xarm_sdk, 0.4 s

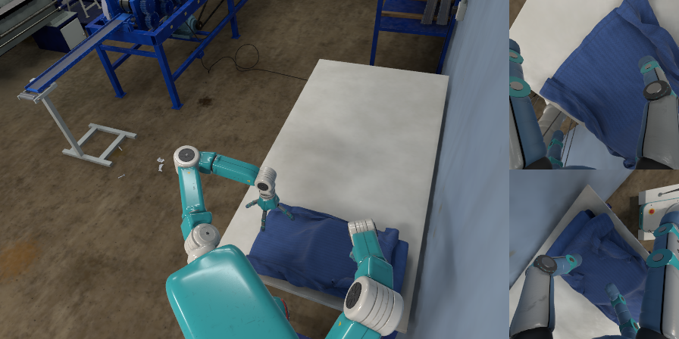R 468 -33 298, 21 -5 -98, -57 80 -16, 45, tips 0 -29 124, 92 0 112, 0 29 123, -96 0 108. L 343 383 183, -1 0 -100, 80 61 0, 126, tips 0 73 123, 96 0 108, 0 -73 123, -96 0 108. Base. Camera -40 -422 1425, 27 62 -74, 86 -50 -11
right.set_servo_cartesian([467.7, -33.1, 298.4, -170.5, 8.2, -143.3])
right.set_gripper_position(302)
right.move_thumb(0.0, -29.2, 123.6)
right.move_index(92.0, 0.0, 112.2)
right.move_middle(0.0, 29.0, 123.0)
right.move_ring(-96.1, 0.0, 108.4)
left.set_servo_cartesian([343.0, 383.2, 183.3, -179.8, -0.4, 127.3])
left.set_gripper_position(850)
left.move_thumb(0.0, 73.2, 122.8)
left.move_index(96.1, 0.0, 108.3)
left.move_middle(0.0, -73.1, 123.1)
left.move_ring(-96.3, 0.0, 108.2)
base.move(0.0, 0.0, 0.0)

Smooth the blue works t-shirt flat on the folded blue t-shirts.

right.set_servo_cartesian([467.3, -33.3, 298.6, -170.5, 8.3, -143.3])
right.set_gripper_position(303)
right.move_thumb(0.0, -29.8, 123.8)
right.move_index(95.9, 0.0, 108.3)
right.move_middle(0.0, 29.7, 123.4)
right.move_ring(-95.8, 0.0, 108.8)
left.set_servo_cartesian([347.2, 379.9, 106.8, -179.8, 0.3, 127.2])
left.move_index(96.2, 0.0, 108.3)
left.move_middle(0.0, -73.0, 123.1)
left.move_ring(-96.7, 0.0, 108.0)
base.move(0.1, 0.0, 0.0)
